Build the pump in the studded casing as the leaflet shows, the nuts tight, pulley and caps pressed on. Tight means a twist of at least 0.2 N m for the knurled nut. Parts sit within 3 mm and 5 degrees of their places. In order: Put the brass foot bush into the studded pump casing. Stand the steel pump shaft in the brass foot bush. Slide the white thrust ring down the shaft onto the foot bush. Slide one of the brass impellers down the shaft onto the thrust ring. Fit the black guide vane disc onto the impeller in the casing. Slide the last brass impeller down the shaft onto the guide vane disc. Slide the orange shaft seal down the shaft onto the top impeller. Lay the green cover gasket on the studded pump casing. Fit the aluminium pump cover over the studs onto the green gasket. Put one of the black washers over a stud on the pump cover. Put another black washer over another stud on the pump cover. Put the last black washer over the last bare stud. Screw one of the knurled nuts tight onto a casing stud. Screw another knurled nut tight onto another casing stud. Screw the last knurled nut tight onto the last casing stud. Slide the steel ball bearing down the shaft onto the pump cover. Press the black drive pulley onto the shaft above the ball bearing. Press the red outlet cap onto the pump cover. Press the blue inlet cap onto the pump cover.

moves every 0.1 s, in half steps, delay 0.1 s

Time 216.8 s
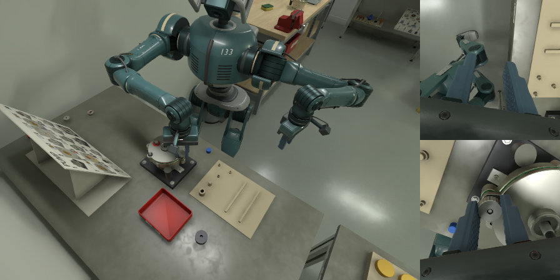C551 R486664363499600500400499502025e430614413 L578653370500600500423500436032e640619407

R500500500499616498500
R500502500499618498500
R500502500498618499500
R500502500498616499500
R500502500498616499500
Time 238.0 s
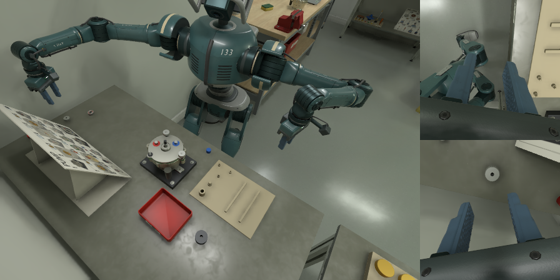C551 R343669429500600500502500400041e387617490 L578653370500600500423500436032e640620407

R501564496500404500500
R501570496500410500500
R501572498500436500500
R499564498500464500500
R500540500
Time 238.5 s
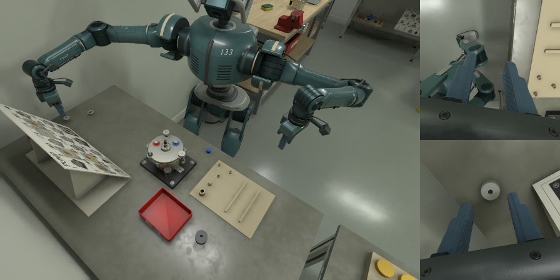C551 R344686428500600500562500422041e387620488 L578653370500600500423500436032e640619407

R500514500
hold
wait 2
R500500500
R502504499
R502508501
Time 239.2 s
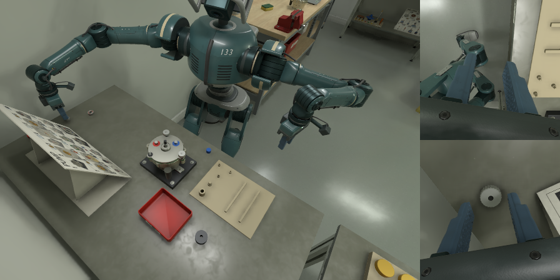C551 R344688428500600500563500422041e387621488 L578653370500600500423500436032e640619407

R502508501
R502508501
R502510499
R502512499
R500512500
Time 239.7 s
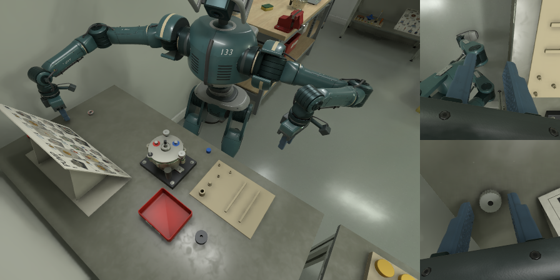C551 R344691429500600500563500422041e387621489 L578653370500600500423500436032e640619407

R500510500
R500510500
R500510500
R500510500
R500510500
